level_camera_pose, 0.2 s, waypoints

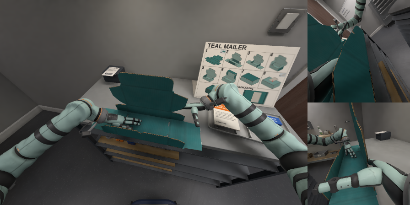R 123 376 244, -41 63 -66, -78 13 61, 81, tips 68 -22 80, 19 122 80, 3 129 86. L -146 450 262, 15 99 5, -97 16 -18, 24, tips 46 -88 62, 23 -119 82, 4 -129 86. Base. Head 0 31. Camera 1267, 0 71 70, 100 0 0
R531594311459563434422513561081t500500500i500500500m500500500 L464613315515599505403516482024t500500500i500500500m500500500 B500500500 E500500

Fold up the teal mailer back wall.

R530595309464567436421514559081i504499501 L463615315510599504402510482009i501501501m502526519 E499500
